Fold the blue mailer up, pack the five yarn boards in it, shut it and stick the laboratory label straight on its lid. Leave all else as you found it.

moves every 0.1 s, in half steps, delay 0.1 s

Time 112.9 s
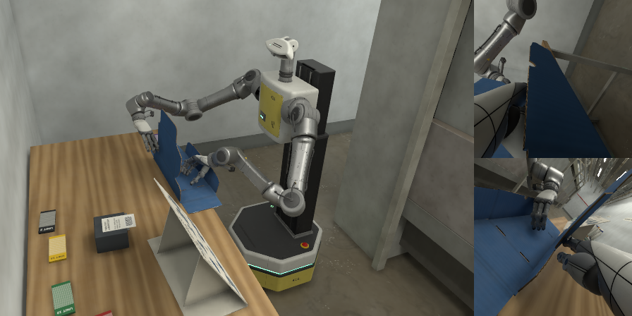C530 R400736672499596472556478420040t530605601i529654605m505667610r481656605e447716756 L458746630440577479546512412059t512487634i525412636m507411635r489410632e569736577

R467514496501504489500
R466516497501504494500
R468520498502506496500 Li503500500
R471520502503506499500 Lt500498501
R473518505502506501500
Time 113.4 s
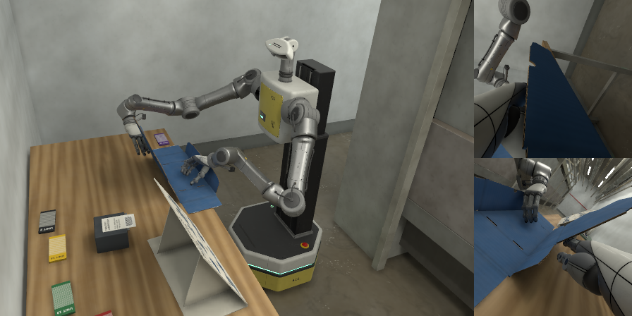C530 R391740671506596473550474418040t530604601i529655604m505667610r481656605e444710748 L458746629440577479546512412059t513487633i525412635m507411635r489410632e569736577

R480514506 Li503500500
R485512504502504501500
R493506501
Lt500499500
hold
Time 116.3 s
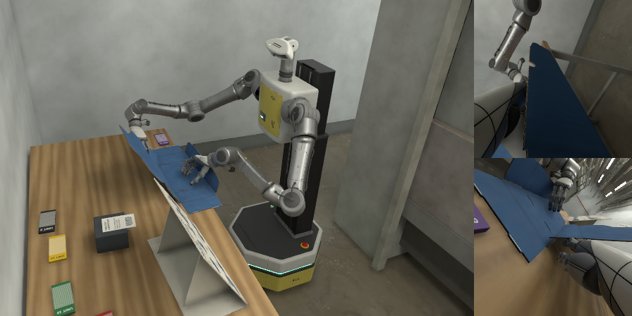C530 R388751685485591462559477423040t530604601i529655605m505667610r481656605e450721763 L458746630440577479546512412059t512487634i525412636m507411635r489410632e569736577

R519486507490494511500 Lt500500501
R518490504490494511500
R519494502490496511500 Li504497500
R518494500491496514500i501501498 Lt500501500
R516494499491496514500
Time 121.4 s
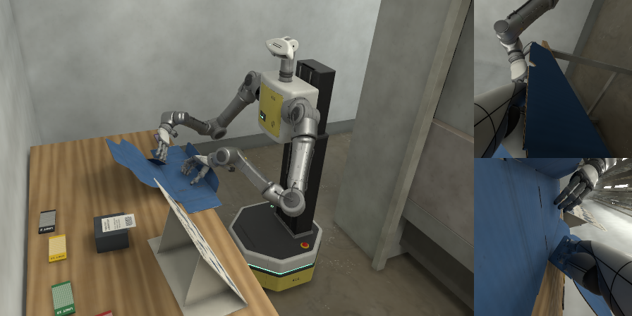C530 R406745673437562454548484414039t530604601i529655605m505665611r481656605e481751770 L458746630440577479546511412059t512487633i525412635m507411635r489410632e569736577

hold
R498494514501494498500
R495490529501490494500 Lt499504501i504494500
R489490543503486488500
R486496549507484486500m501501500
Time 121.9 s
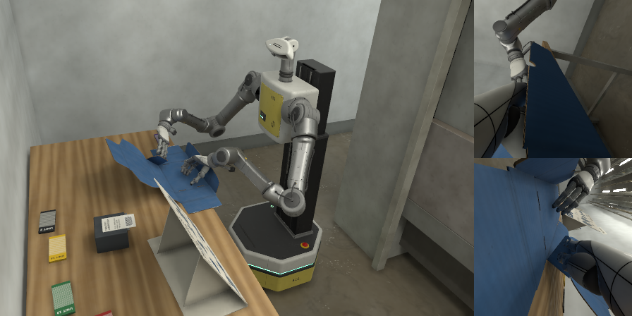C530 R406744676440563452551484415039t530604601i529655605m504665611r481656605e479749773 L458746630440577479545512412059t512487634i525412636m507411635r489410632e569736576

R482500547508486482500m501501499
R480502539509488480500
R475506535510490478500
R471510533512492479500m500499500 Li504494500
R479512535512498479500m500499500
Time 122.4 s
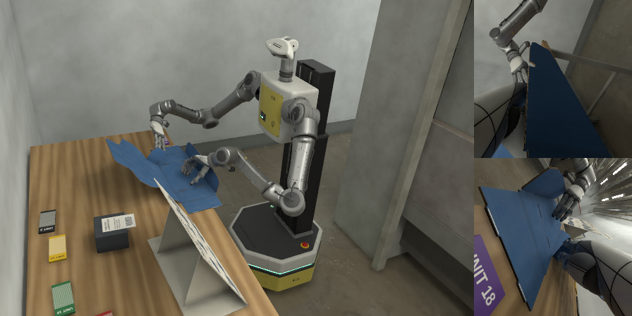C530 R402744687457575450558481421038t530604601i529655605m505663614r481656605e469739780 L459746630440577479546511412059t512487634i525411636m507411635r489410632e569736577

R489510541510504478500m500499500 Lt499504500
R506508549509506480500m500506493
R518506557508508482500m500507492
R530506563508508482500
R540506565508508482500e529504547 Lt499504499
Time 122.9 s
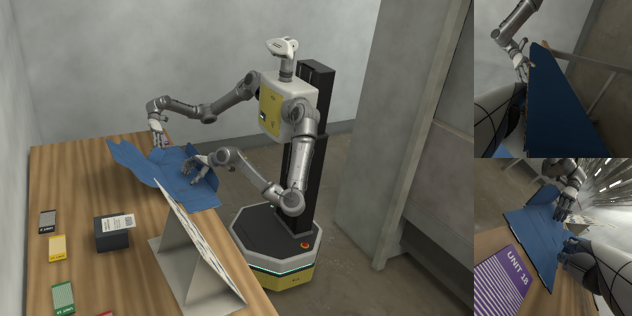C530 R402748701471586458551477417038t530604601i529655605m505663614r481656605e467734786 L458746630440577479546511412059t512487634i525411636m507411635r489410632e569736577

R549506565510508483500m500499500e534506549
R553506560508508482500 Li504494500
R559504549508508482500m500499500
R559502539508506482500m500506493
R564500532506506487500
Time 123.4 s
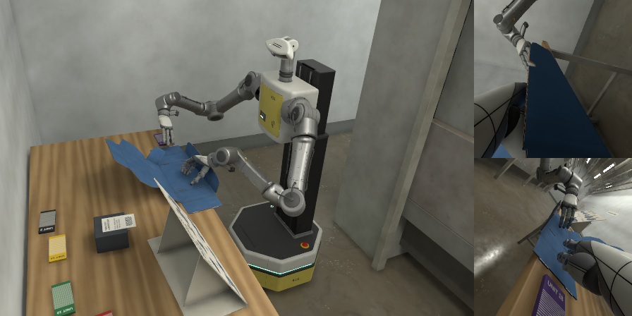C530 R416749716482593467541476412036t530604601i529655605m505659619r481656605e477735800 L458746630440577479546512412060t512488633i525412635m507411635r489410632e569736576

R571500531503504493500 Lt499503501
R580498533503504495500
R581498534501502494500m500499500e562508542
R582498532501502494500e564508539 Li504494500
R579498528501504494500m500499500e560506537
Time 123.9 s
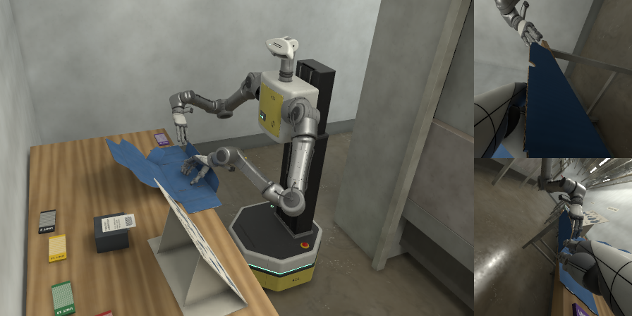C530 R436749725487594470536476410037t530604601i529655605m505661616r481656605e490737812 L458746630440577478546511412060t512487634i525411635m507411635r489410632e569736577

R569498521503504495500m500506493e553502534
R558498514503502495500e543500522
R543500502503502495500e526502510
R529502489501502494500
R517504468
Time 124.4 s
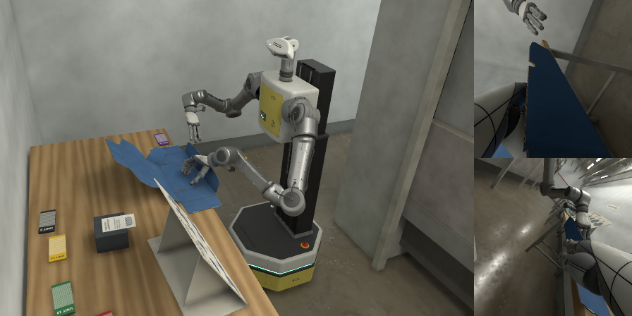C530 R451748729490595472532476408038t530604601i529655605m505662614r481656605e504738819 L458746630440577478546511412060t512487634i525411635m507411635r489410632e569736577

R510504450m500499500
R507506448
R506504459m500504495
R504502478
R502500492
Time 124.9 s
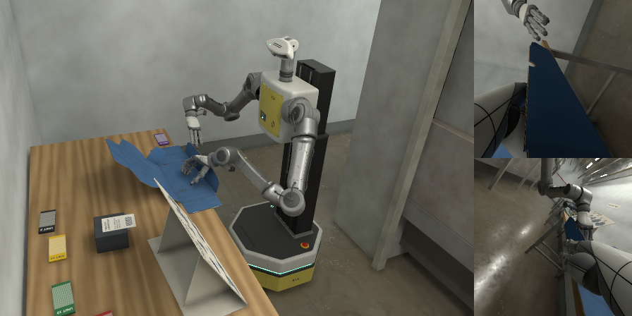C530 R454750718491596472532476408037t530604601i529655605m505661616r481656605e500741813 L458746630440577478546511412060t512487634i525411635m507411635r489410632e568736577

hold
Li504495501
Rm500499500
R495500496m500503495
R492500489502502501500
R484500486
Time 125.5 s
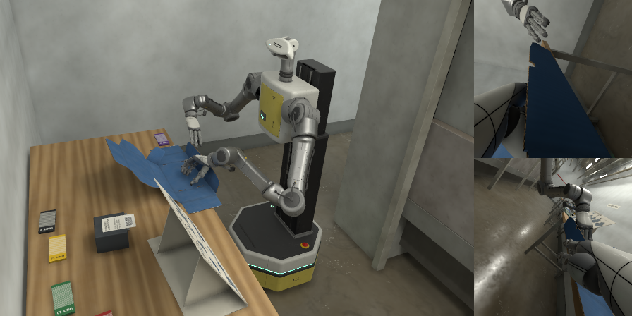C530 R453750718491595471532475408037t530604601i529655605m505660617r481656605e500742812 L458746630440577479546511412060t512487634i525412636m507411635r489410632e569736577

R481498484 Lt500503499
R478496485500504500500
R478494485 Li504494500
R478494485499504502500m500499500e483506479
R476498485m500503495 Lt500502501
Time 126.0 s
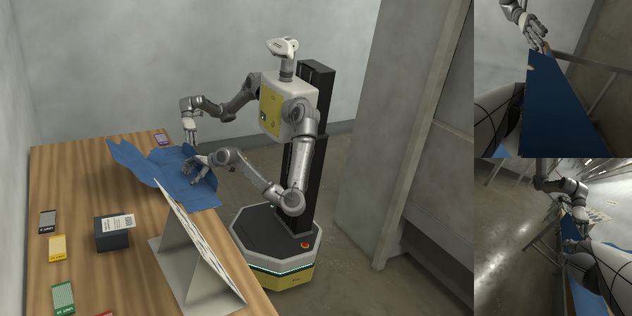C530 R448749714490596472530476407038t530604601i529655605m505662615r483656606e495742809 L458746630440577479546512412060t512488633i525411636m507411635r489410632e569736576

R478500481500504500500r497501499
R482500478
R482498478r496501500
R480498482500500500500
R477500483500498500500m500499500r497500500 Li504495500
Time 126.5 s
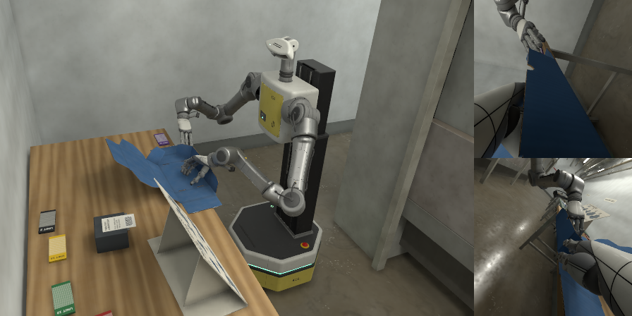C530 R442749709490596473528476407038t530604601i529655605m505662615r481657605e490742804 L459746630440577479546511412060t512487634i525411635m507411635r489410632e569736577

R475502486500498500500m500503495r498501498
R475504488500498500500
R476504489500496500500r499501499
R479502488500496500500r500500501
R483500485500496500500r500499501
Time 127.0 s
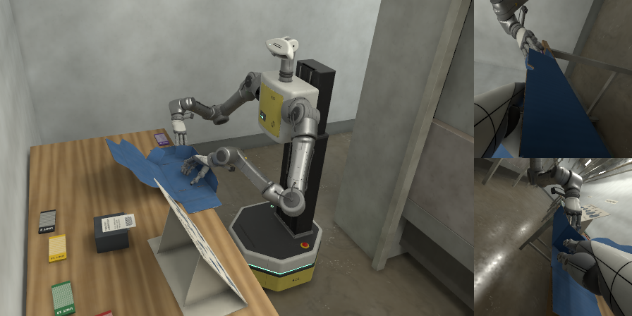C530 R436750706491596472531476408038t530604601i529655605m505662615r479658604e484741800 L458746630440577479546511412060t512487634i525411635m507411635r489410632e569736577

R485496480499494502500m499504494r501499501
R490494475500494500500m499504494r501500500
R493494472502494501500m498505493r501499500 Li504496500
R496496471502494501500m498505492
R497496470500494500500m499505492
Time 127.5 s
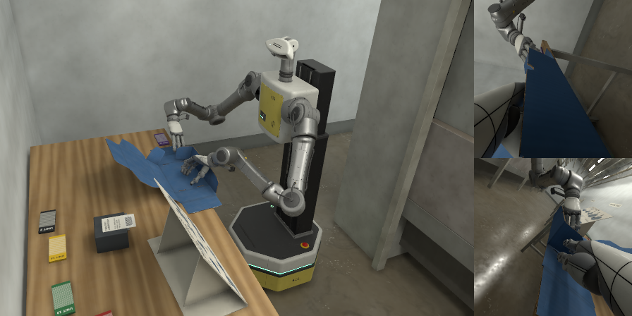C530 R433749700492596472536477410038t530604601i529655605m505663614r481653610e478740795 L458746630440577478546511412060t512487634i525411635m507411635r489410632e569736577

R498496471500494500500m499504492r500505494e484502468 Lt500502500
R497496470500494500500
R497498470500494500500m500502494r500505494
R497498472500494500500m500504493
R501498474500494500500m501501499r500499500 Li503496501
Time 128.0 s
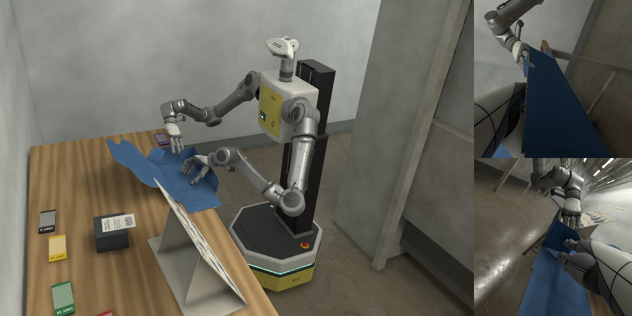C530 R431749692494596472541476412040t530605601i529655605m504667606r481654609e473740788 L458746630440577478546511412060t512487634i525411635m507411635r489410632e569736577

R503498475499492502500i500497503m501500502
R507500477499492502500m501497506r500504495 Lt500501501
R509502480500492500500i500499501
R511500481500490500500i500501498m500498503 Li504496500
R510500483500490500500
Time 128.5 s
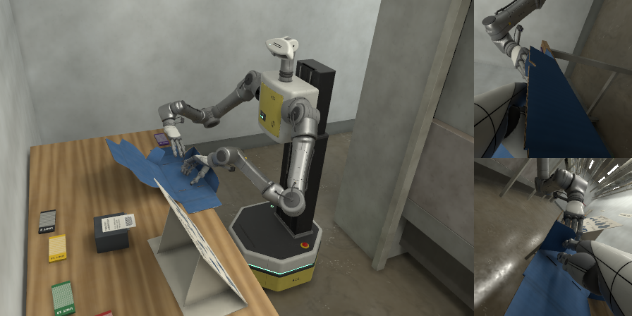C530 R433749686496596471547476415038t530605601i528652608m505666609r482653609e470739783 L459746630440577479546511412059t512487634i525411636m507411635r489410632e569736577

R509500485500492500500i501502497m500500501
R507500490500494500500i501503496r500499500
R505500494500496500500r499503496 Lt500502500
Li503497500
R501500498
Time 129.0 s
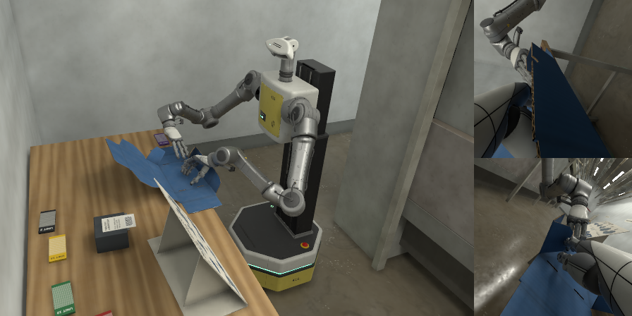C530 R435749683498596470552476418040t530605601i529655604m505666610r481652611e469738780 L459746630440577478546511412060t512487634i525411635m507411635r489410632e569736577

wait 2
Li503498501
Lt500502499
hold
Ri501500500 Li504497500
Lt500501500
R497494512500506500500
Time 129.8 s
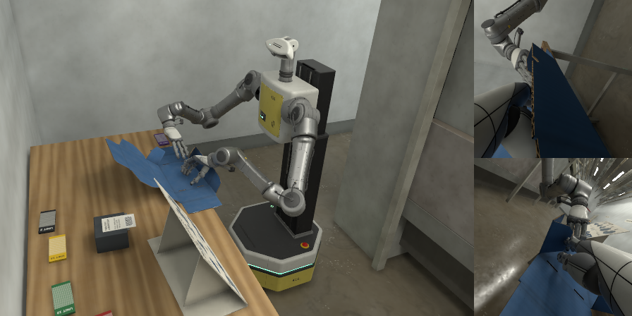C530 R435749683498595470552476418040t530605601i529655603m505666610r481653609e469739780 L458746630440577479545512412060t512488633i525411636m507411635r489410632e569736576

R493490525500512500500
R490490544500516500500i501500501r500503496 Lt500501501
R493496557500518500500
R503500570502518501500
R515502577502516501500e548508562 Li503498501
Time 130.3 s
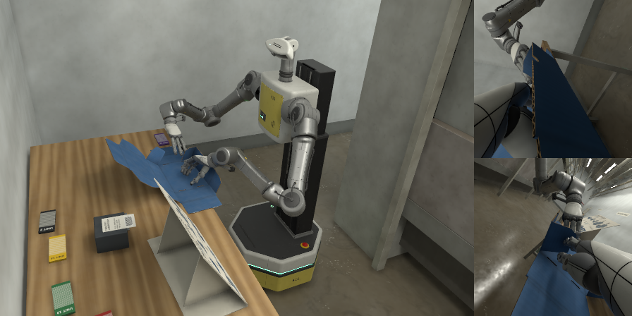C530 R433747692494595471543476413040t530605601i529656604m505666610r481653610e472739787 L458746630440577479546511412060t512487634i525411635m507411635r489410632e569736577

R520508576500514500500i499500500 Lt500501500
R518514566499514497500
R508510539502514490500
R501500512504514482500
R497494496504514478500 Lt500500501i504497500
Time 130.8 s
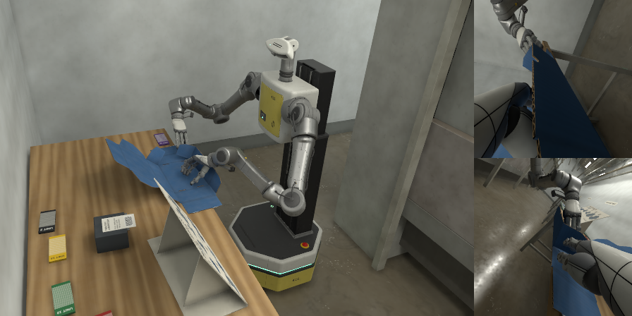C530 R437749709493596472530475408040t530604601i529655604m505666610r481653610e485740801 L458746630440577479546512412060t512488634i525412636m507411635r489410632e569736577

R495492496503514475500
R495490496502514477500
R493486497502514477500
R489482495502514477500
R487480494502514477500
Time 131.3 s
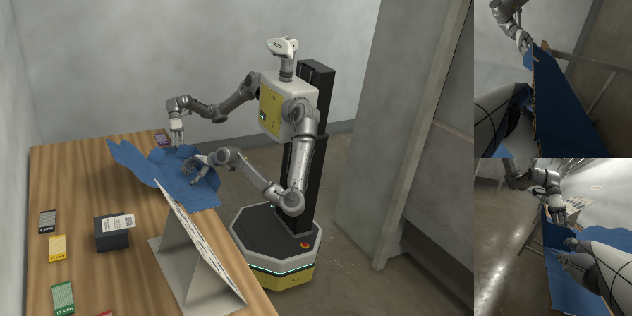C530 R436747708510596474512473404040t530604601i529655604m505666610r481653610e482739800 L459746630440577478546511412060t512487635i525411636m507411635r489410632e569736577

R484476492502514477500 Lt500500499
R482472492501514478500
R478468490501514478500
R475462488502514477500 Li503498500
R467458485502514477500e464484474
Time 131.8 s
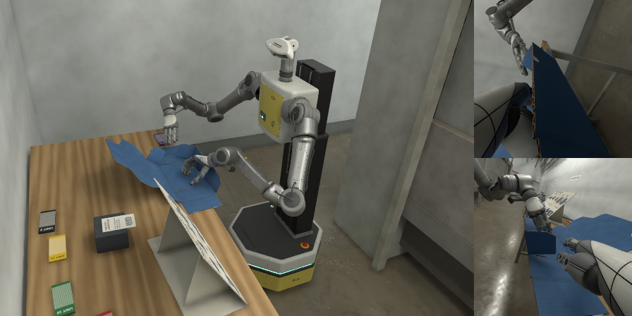C530 R432740706526593473494474404040t530604601i529655604m505666610r481653610e476736797 L458746630440577479546511412060t512488634i525411636m507411635r489410632e569736577

R462454482501514478500
R460452481501512478500
R463454480500512480500
R470464484500510485500 Lt500499501
R477474487500506491500
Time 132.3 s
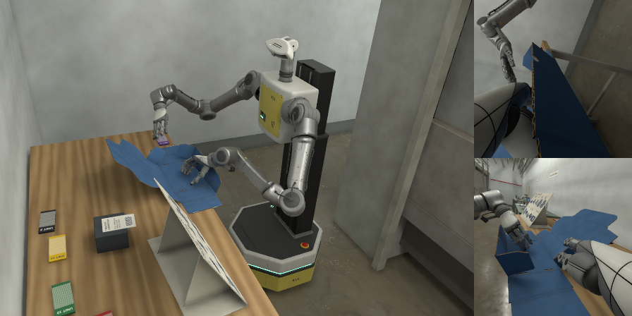C530 R423728702542586470478478405040t530604601i529655604m505666610r481653610e465730790 L458746630440577479546511412060t512488633i525411635m507411635r489410632e569736577

R488484492500504496500
Lt500499500
hold
R500500500
Ri500499501r500505494
Rt498491510i499494507m500497503 Li503499500
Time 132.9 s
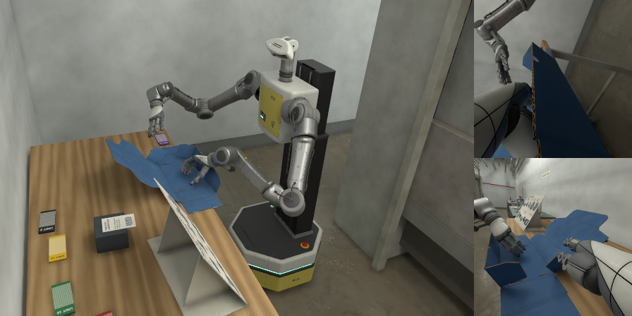C530 R420725700545584469474479406040t530604601i529655604m505666610r481653610e462728788 L458746630440577478546511412060t512487634i525411635m507411635r489410632e569736577

Rt491460529i498485516m501485513r501497502
Rt484424535i497469524m501467521r504481515
Rt482403521i497470521m501462519r506473519 Li503500501
Ri498478512m501468511r505470516
Ri499488505m501482505r503480508
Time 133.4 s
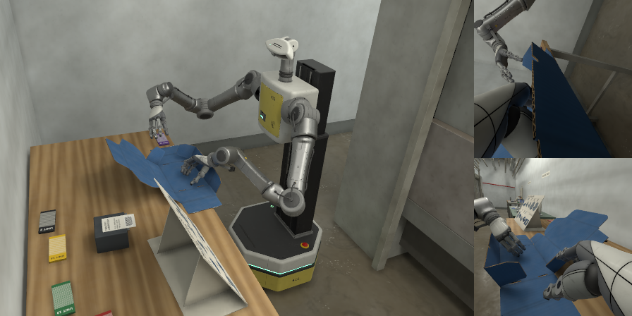C530 R420725700544584469474479406080t515533638i526624630m506633631r485637623e462728788 L458746630440577478546511412060t512487634i525411635m507411635r489410632e568736577

Rt498483496m500489501r501488504 Lt500498500
Rm500495500r501493501
hold
R493496497500502496500
R486494493495508491500
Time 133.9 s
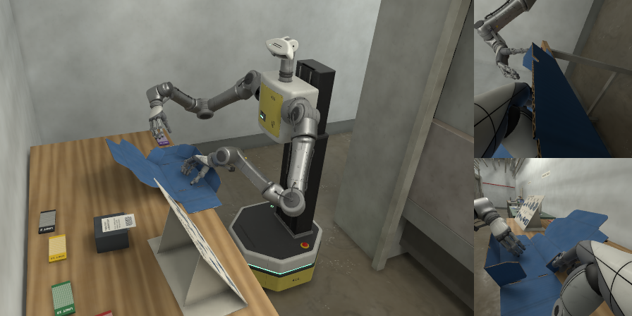C530 R420725700544584469474479406104t509490633i525612635m506613635r489613631e462728788 L458746630440577479546511412060t512487634i525411636m507411635r489410632e569736577

R477492487493512486500
R475492484491516481500
R474490481491516481500
R478492481491516481500
R482492481491518481500 Lt500497500
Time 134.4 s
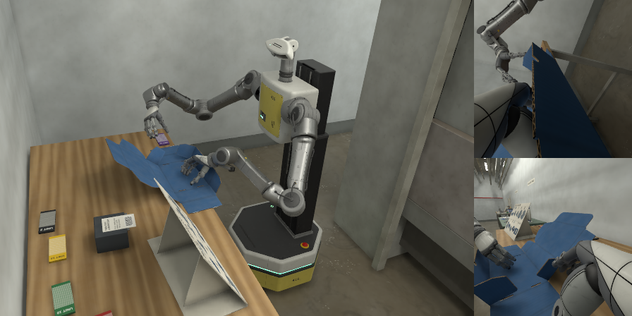C530 R414722696552575459461478411104t509490633i525612635m506613635r489613631e461728784 L458746630440577479546511412060t512487634i525411636m507411635r489410632e569736577

R486494478490518480500
R489496477490518480500
R490498478491518481500
R494498475491516481500
R497498474490516480500
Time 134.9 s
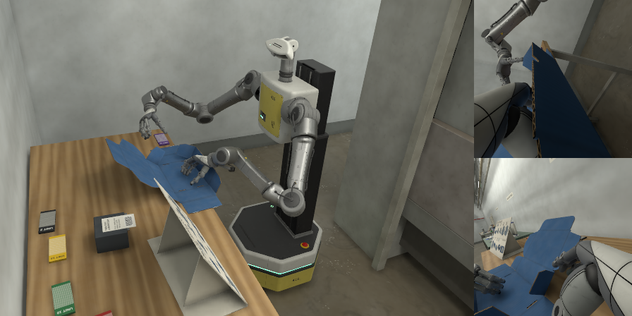C530 R410721690557561445444480420104t509490633i525612635m506613635r489613631e463732781 L458746630440577479546511412060t512487634i525411636m507411635r489410632e569736576

R499498473490518480500
R500498471491518481500
R503498470491516481500 Li503500500
R505502469490516480500 Lt500497501
R508502468490518480500
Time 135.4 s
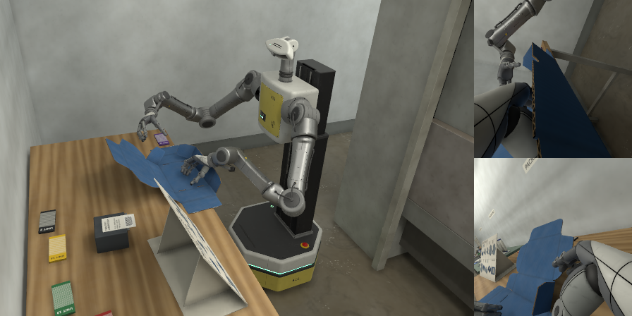C530 R410719683557545432429485431104t509490633i525612635m506613635r489613631e466737777 L459746630440577479546511412060t512487634i525411636m507411635r489410632e569736576

R511500468490518480500
R513500467491518481500
R514502465491516481500e531532471
R514504465490516480500 Lt500498500i503501500
R515506463490518480500 Lt500498499
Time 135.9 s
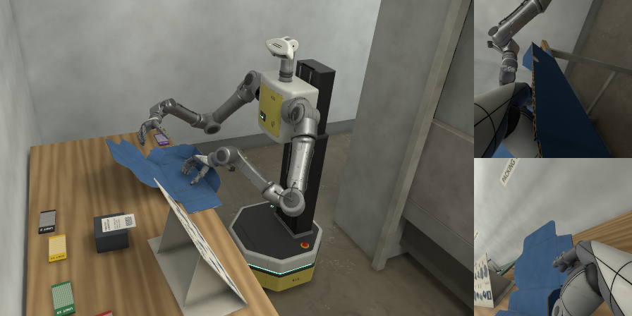C530 R412719674553529420418494444104t509490633i525612635m506613635r489613631e473745772 L459746630440577478546511412059t512487635i525411635m507411635r489410632e568736577

R517502464491518481500
R521502464491516482500
R526500459494510489500
R527500455
R526502459
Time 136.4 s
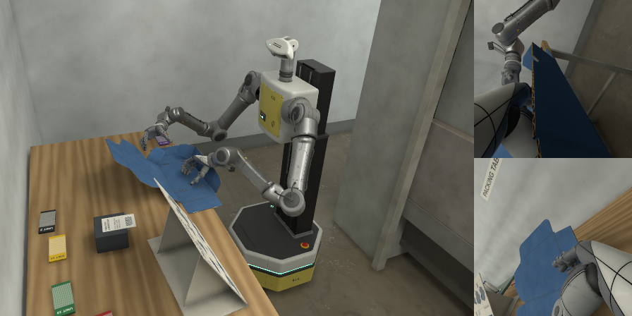C530 R417719664545514412411504456104t509490633i525612635m506613635r489613631e482753764 L458746630440577479546511412060t512487634i525411635m507411635r489410632e569736577

R521504470
R512504484 Li503502500
hold
R502500501 Li503502501
hold
